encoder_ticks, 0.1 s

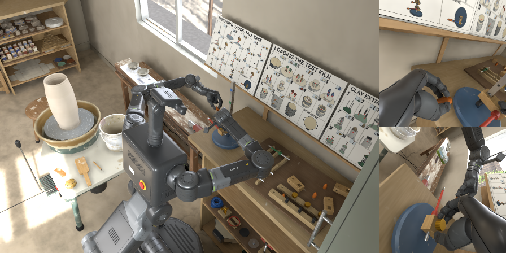R joints 97 20 -82 106 65 -63 1, 488 72 111, 45 -8 -89, 15 99 -1, 23, tips 15 29 124, 24 69 125, 6 65 125, -11 43 56, -22 42 51. L joints 78 57 -67 77 130 -54 4, 579 231 103, -22 -78 -58, -96 28 0, 9, tips 15 -35 124, 24 -58 125, 6 -61 126, -10 -42 59, -21 -40 54. Torso joints 219. Base. Camera -438 -893 1315, 44 60 -67, 81 -59 0
3156,2278,1116,3259,2788,1334,2059,23,15,29,124,24,69,125,6,65,125,-11,43,56,-22,42,51,2933,2700,1280,2922,3529,1430,2099,9,15,-35,124,24,-58,125,6,-61,126,-10,-42,59,-21,-40,54,219,0,0,2048

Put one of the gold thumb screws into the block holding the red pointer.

3136,2313,1139,3193,3027,1420,1668,28,15,26,124,24,71,125,6,67,125,-11,43,56,-22,42,51,2933,2701,1281,2922,3530,1429,2098,0,15,-41,123,24,-56,125,6,-57,124,-10,-42,59,-21,-40,54,218,0,0,2048
